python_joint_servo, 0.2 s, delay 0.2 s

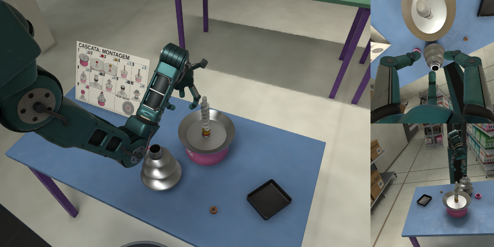R joints 14 19 112 24 -98 151, 498 -62 1077, 0 0 -100, -91 -42 0, 55, tips 0 -36 152, 31 18 152, -30 18 152. Torso joints 836. Camera -120 -413 1781, 57 32 -75, 42 -91 -7
arm.servo_j([0.250, 0.340, 1.957, 0.417, -1.708, 2.644])
arm.gripper.move(0.055)
arm.move_thumb(0.000, -0.036, 0.152)
arm.move_index(0.031, 0.018, 0.152)
arm.move_middle(-0.030, 0.018, 0.152)
torso.move(0.836)

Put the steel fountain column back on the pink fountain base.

arm.servo_j([0.142, 0.038, 2.191, 0.296, -1.596, 2.763])
arm.gripper.move(0.058)
arm.move_thumb(0.000, -0.038, 0.152)
arm.move_index(0.033, 0.019, 0.152)
arm.move_middle(-0.032, 0.018, 0.152)
